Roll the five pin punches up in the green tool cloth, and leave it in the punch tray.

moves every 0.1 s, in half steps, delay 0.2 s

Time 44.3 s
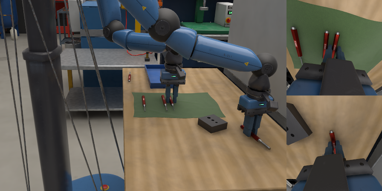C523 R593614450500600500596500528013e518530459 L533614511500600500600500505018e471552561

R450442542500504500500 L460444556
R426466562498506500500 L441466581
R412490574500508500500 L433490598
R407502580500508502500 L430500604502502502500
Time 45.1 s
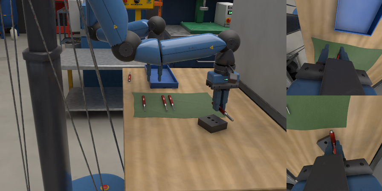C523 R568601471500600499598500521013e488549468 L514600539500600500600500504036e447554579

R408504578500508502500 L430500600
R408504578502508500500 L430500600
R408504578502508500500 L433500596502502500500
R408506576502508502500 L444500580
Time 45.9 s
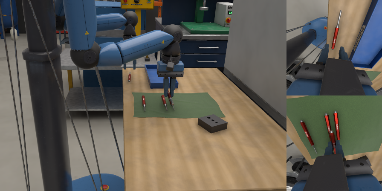C523 R527603504500600500600500508013e457555468 L487600578500600499600500502036e408542569

R492502511
R500502502502500502500
R500500500
hold
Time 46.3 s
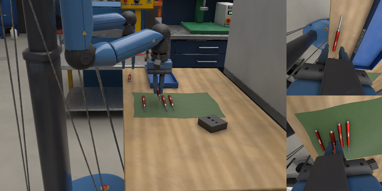C523 R520603510501600500600500505013e454555466 L486600580500600500600500502036e407542567

R500502500 L500502500
R500520500 L504516499
R498540500 L509534497500502500500
R498544500 L509544497
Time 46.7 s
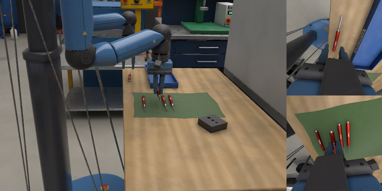C523 R520604510500600500600500505013e454555466 L486601580500600500600500502036e407542567

R500538500 L507546497502502498500
R500522500 L504540499
L502532500
L500518500
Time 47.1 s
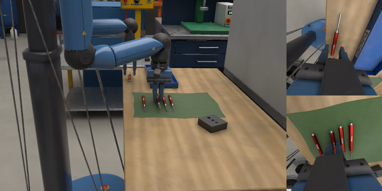C523 R519613510500600500600500505013e453555466 L488609579500600501600500501036e409543569

hold
hold
R500500500500500500510 L500498500500500500464
R500500500500500500505
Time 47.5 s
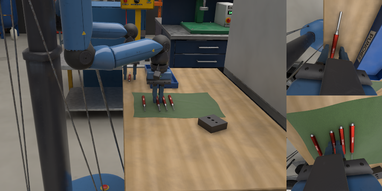C523 R519614510500600500600500505013e453555465 L488614579500600501600500501036e409543570

hold
hold
hold
hold
hold
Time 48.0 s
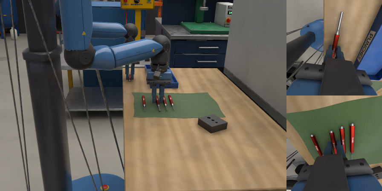C523 R519614510500600500600500505018e453555465 L488614579500600501600500501013e409543570

hold
R500476500 L500472500
R501450496500500500512 L501446496500504500500
R498440473 L505440485500520500500
R495442444 L509446469500538502500
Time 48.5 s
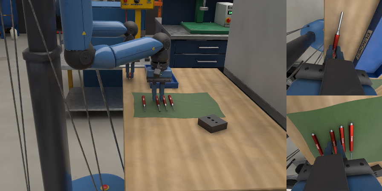C523 R519610510500600500600500505018e453555465 L488610579500600501600500500013e409543570

R492464417 L516468454500558502500
R491488397 L520490443500574500500
R491500387 L521500439498578500500
R491502385 L523502439498578502500
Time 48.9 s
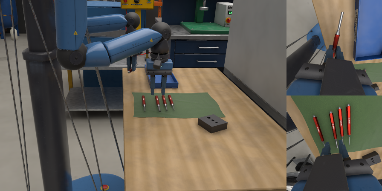C523 R518600496500600501600500505030e448554463 L491601571500600501594500466013e411544578

R491500385 L523504439500580502500
R491500387 L523502439500578500500
R491502389 L523502439498578500500
R492500393 L521502439498578502500
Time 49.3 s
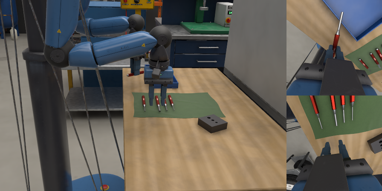C523 R516600471500600501600500505030e438553465 L496601557500600501557501418013e421548588

R493500412 L521502439500578502500
R495502436 L523502439500580500500
R498502465 L523502439500578500500
R500500488 L521500439500578500500
